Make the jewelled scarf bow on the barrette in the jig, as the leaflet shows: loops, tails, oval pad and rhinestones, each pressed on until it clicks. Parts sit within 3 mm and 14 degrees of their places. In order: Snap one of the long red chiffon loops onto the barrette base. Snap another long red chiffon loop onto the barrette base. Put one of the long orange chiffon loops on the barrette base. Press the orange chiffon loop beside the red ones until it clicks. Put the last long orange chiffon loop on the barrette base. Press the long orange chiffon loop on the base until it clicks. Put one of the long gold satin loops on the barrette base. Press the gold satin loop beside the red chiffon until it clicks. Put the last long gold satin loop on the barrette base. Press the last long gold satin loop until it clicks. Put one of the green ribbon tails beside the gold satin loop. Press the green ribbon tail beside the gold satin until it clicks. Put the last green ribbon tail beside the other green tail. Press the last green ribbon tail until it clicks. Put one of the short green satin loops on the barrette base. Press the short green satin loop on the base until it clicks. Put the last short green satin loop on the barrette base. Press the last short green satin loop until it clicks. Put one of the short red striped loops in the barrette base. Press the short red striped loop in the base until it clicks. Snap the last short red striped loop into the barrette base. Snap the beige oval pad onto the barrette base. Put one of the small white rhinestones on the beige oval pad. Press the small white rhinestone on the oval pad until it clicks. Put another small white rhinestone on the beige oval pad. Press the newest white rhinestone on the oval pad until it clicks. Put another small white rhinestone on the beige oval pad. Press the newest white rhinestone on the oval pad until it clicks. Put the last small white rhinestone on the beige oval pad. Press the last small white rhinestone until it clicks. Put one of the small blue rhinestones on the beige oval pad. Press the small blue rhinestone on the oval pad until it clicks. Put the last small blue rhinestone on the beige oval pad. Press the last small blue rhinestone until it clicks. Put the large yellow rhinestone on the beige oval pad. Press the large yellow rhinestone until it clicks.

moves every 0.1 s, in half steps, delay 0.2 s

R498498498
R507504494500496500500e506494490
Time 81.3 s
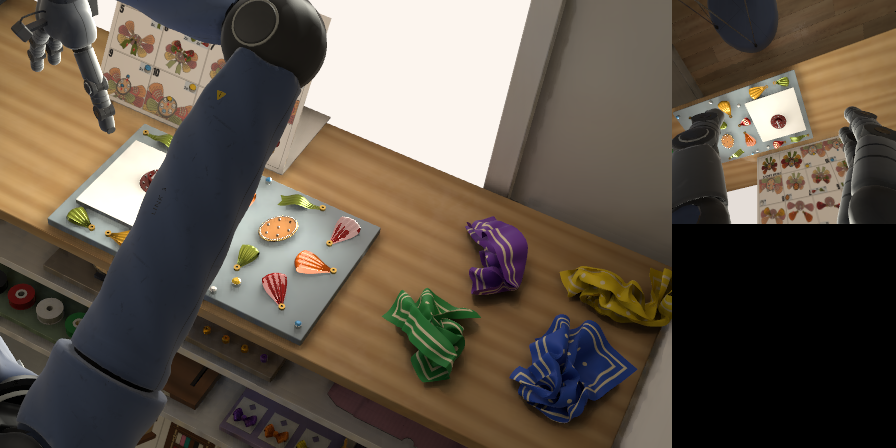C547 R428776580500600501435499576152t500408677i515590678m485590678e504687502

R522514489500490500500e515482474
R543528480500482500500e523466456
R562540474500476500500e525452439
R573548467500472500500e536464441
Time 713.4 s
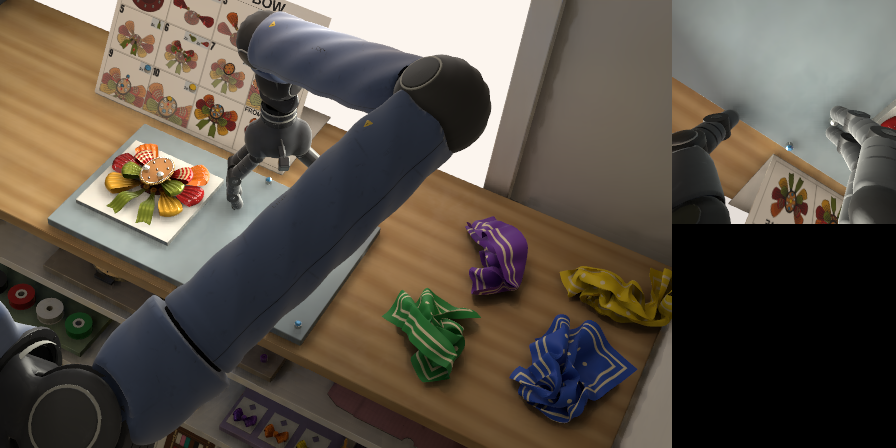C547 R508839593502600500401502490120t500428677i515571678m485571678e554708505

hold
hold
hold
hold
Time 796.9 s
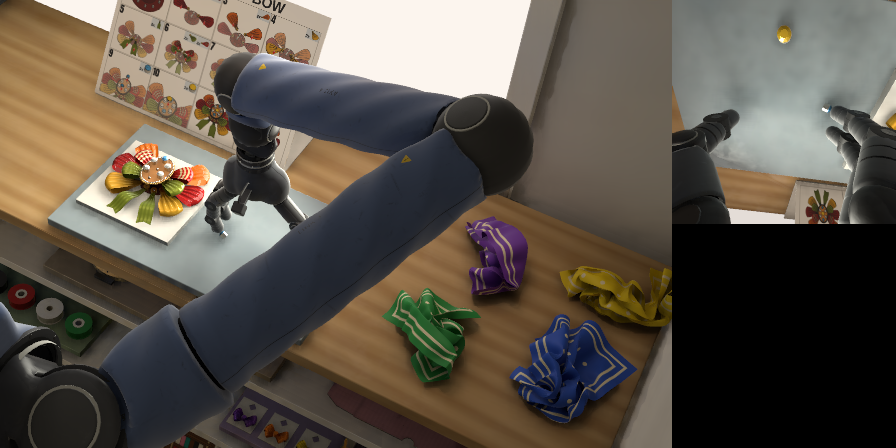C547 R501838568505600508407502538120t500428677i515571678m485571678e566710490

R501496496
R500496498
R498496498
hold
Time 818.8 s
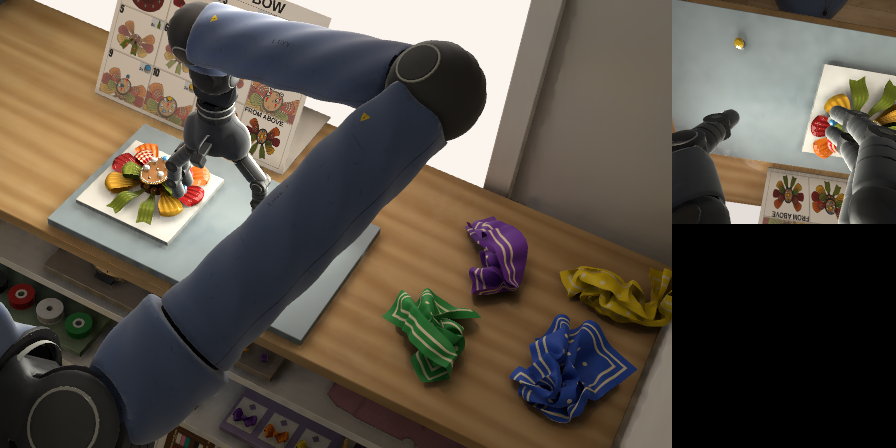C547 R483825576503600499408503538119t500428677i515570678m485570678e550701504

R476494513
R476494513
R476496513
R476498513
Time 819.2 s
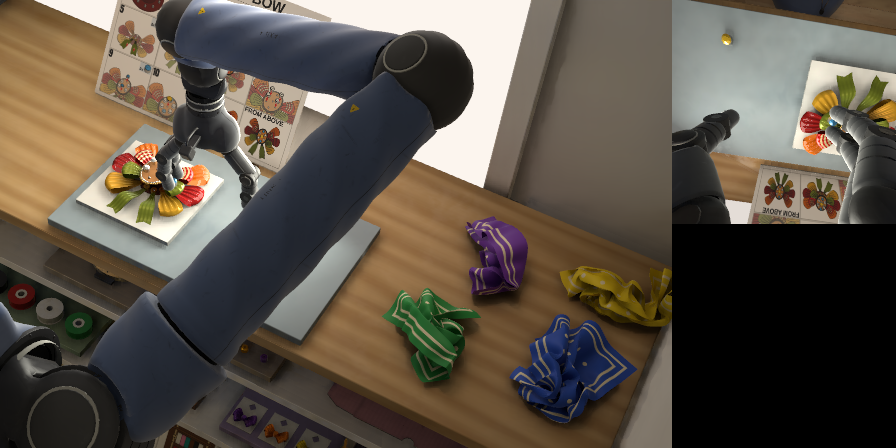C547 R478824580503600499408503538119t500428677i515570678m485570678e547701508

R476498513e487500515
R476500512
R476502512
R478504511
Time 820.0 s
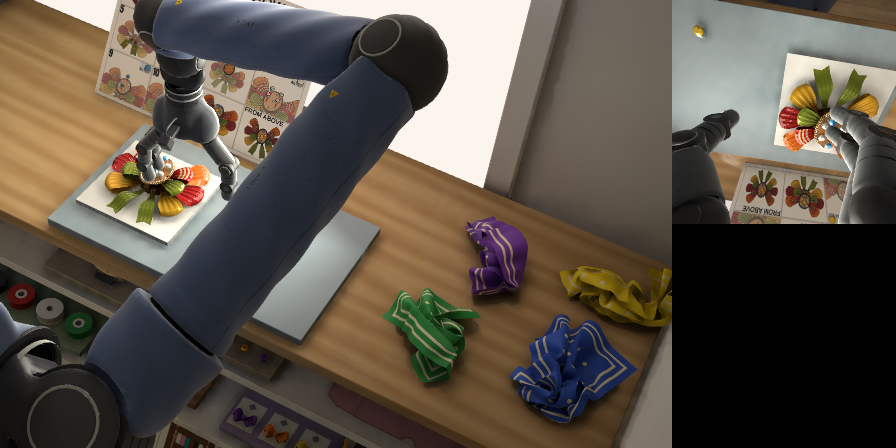C547 R470826585503600499408504538119t500428677i515570678m485570678e540701515

R491506504
R493504504
R494502501
hold
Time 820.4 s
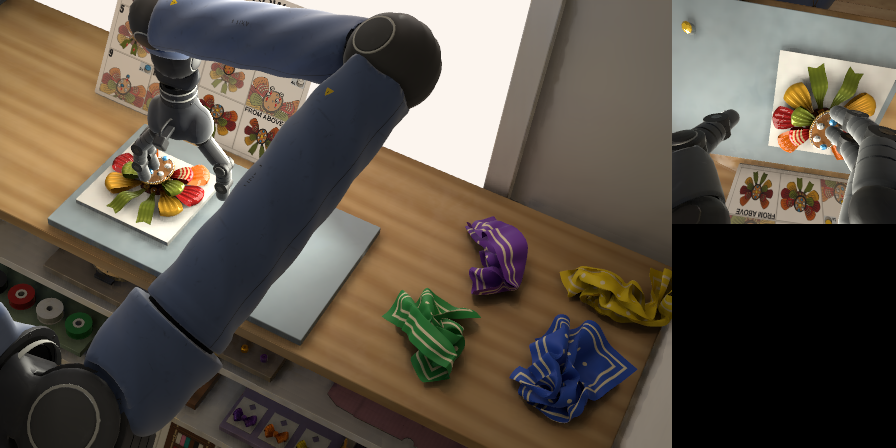C547 R468827586503600499408503538119t500428677i515570678m485570678e539703517

R496498499
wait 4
R498498500
R498500500
hold
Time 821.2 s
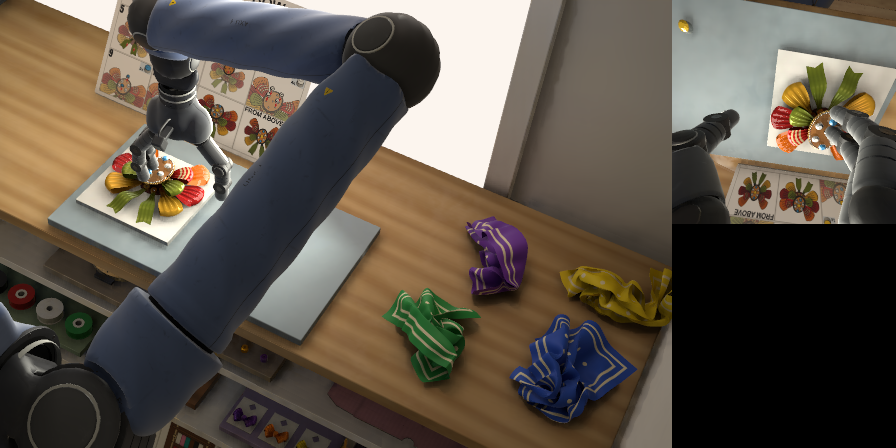C547 R468828587503600499408503538119t500428677i515570678m485570678e539703517

R498500498
R498500498
hold
R498500500
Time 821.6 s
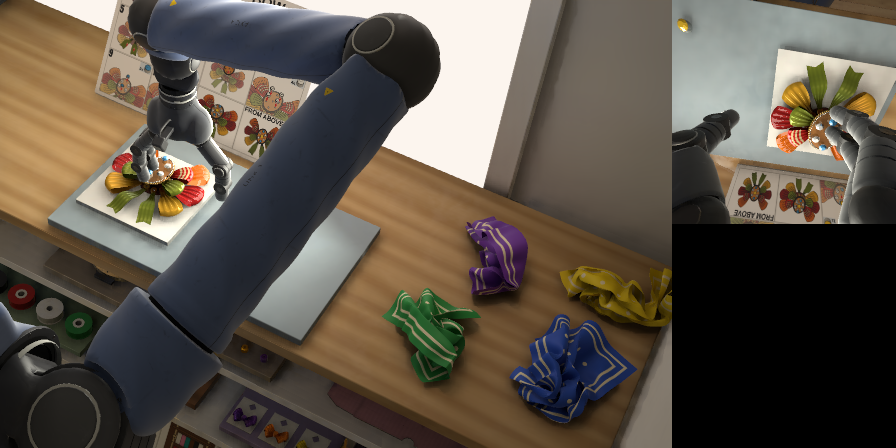C547 R468828587503600499408503538119t500428677i515570678m485570678e539703517

hold
R496500499
hold
R498498498
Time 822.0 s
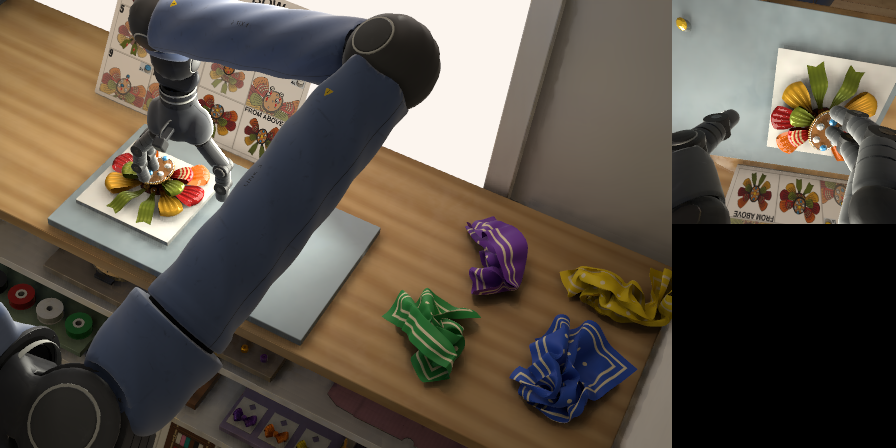C547 R468828587503600499408503538119t500428677i515570678m485570678e539704518

hold
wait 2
Ri500504500m500496500
hold
Rm500497500
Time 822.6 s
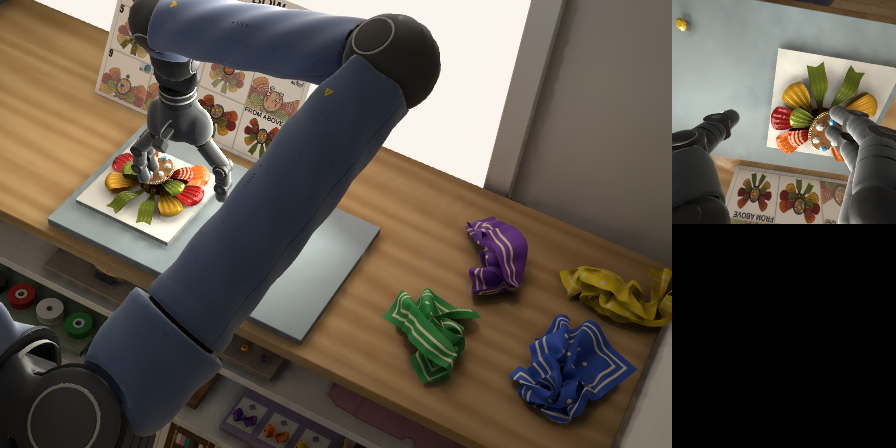C547 R468829587503600499408503538119t500428677i515571678m485569678e539704518

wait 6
R498494498
R498490498e501494496
R496488499
R495490497
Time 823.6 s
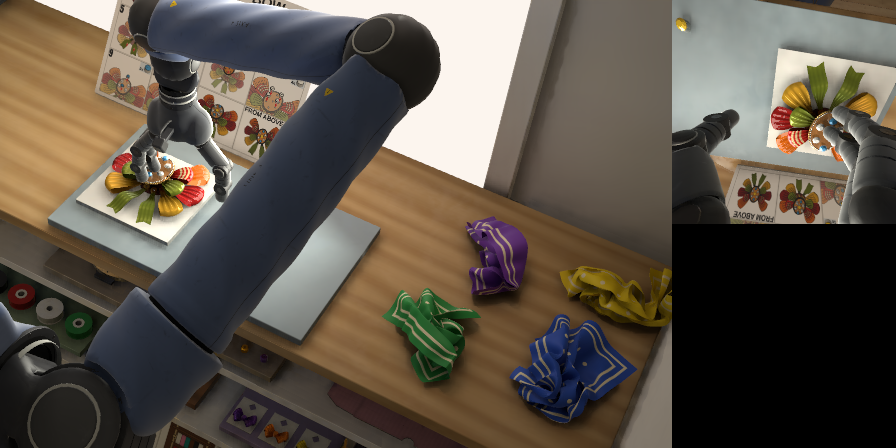C547 R468828587503600499408503538120t500428677i515574679m485567678e539703517

R492490493
R492488490
R489490488
R489494488
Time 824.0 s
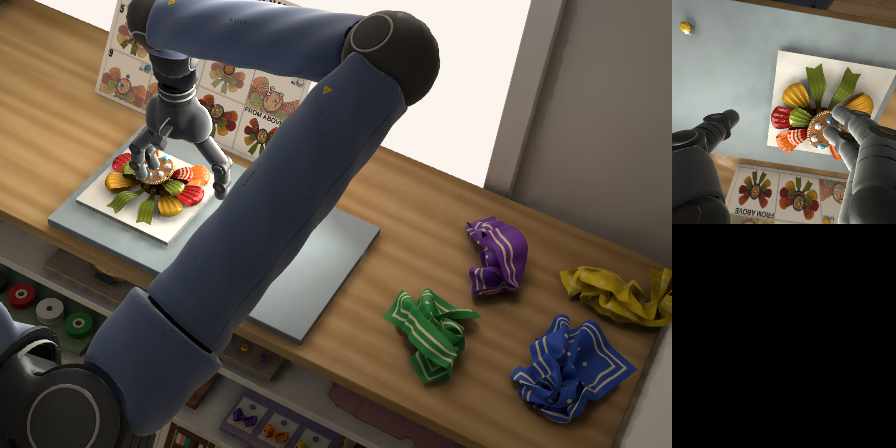C547 R467826586503600499408503538120t500428677i515574679m485567678e539701517

R492498492
R495500495
hold
hold
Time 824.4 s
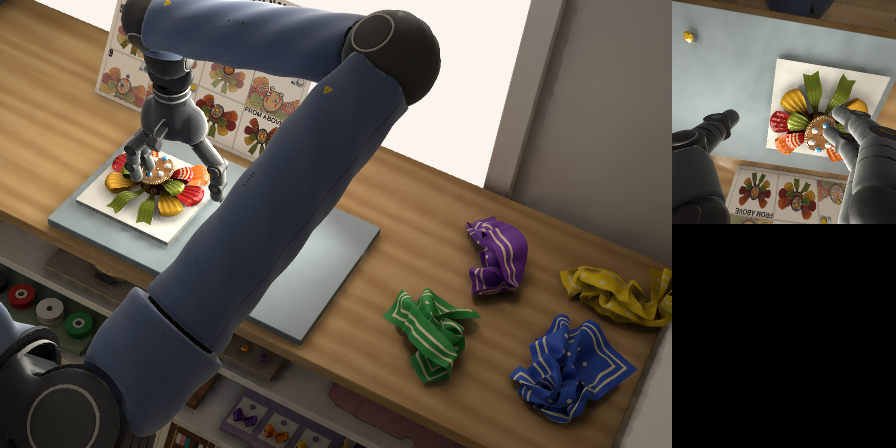C547 R466826584503600499408503538120t500428677i515574679m485567678e539701516

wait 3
R498500498
R498504498
R496506499
R496504499
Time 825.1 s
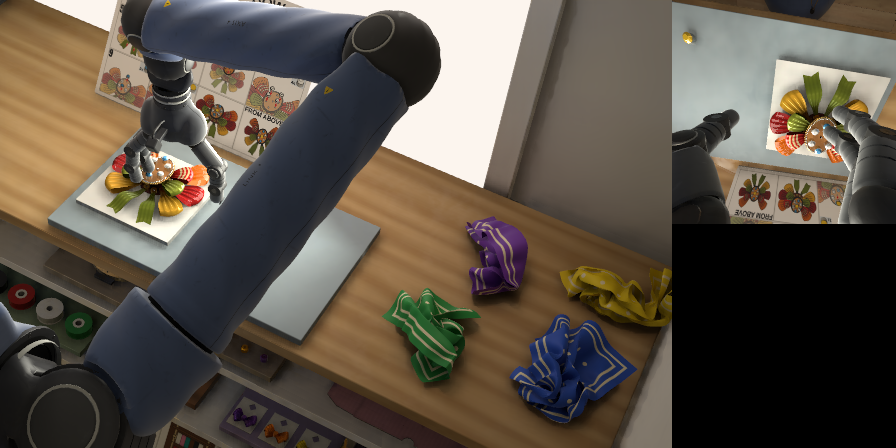C547 R466826584503600499408503538120t500428677i515574679m485567678e539702517

R498504498
R498506498
R498506498500500500500m500498501
R500508500
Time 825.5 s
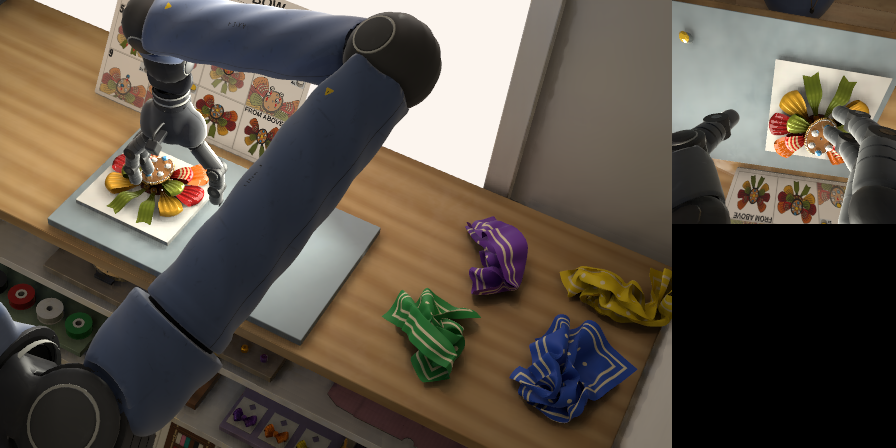C547 R466827584503600499408503538120t500428677i515574679m485567678e539703517

R500506500
R500506500m500496502
Rm500495502
Rm500494502
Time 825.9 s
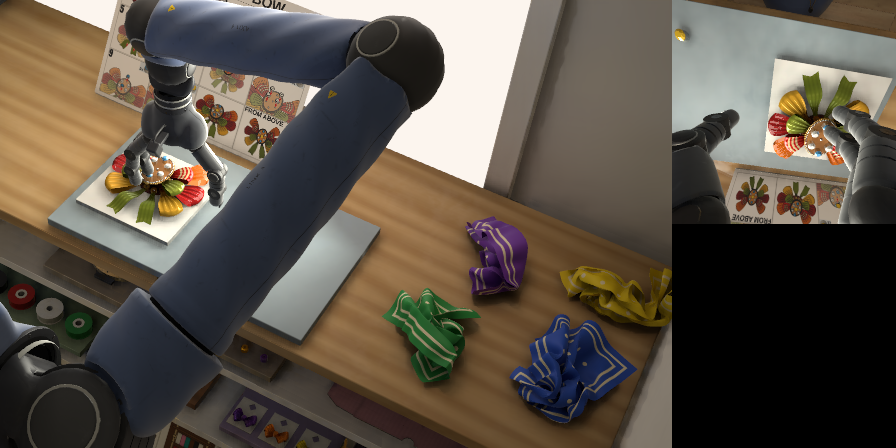C547 R466828584502600500407501537120t500428677i515574679m485568678e540703516

Rm500493502
Rm500493501
Rm500493500
R500506498
